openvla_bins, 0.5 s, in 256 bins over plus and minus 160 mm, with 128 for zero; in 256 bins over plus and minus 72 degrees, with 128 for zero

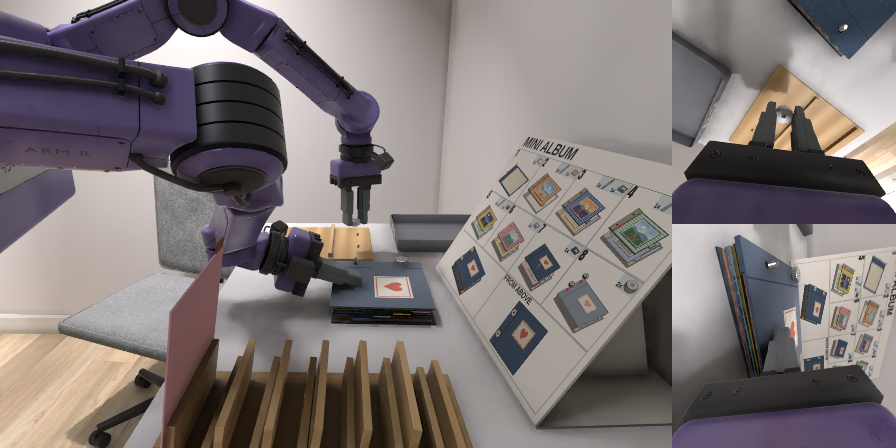R 28 89 737, 92 30 26, 36 -91 -22, 0. L 40 -12 923, 0 95 30, -91 12 -39, 24. Base. Camera 348, 0 -95 -30

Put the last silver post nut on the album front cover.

128 128 128 128 128 128 0 127 142 82 128 102 120 53 128 128 128
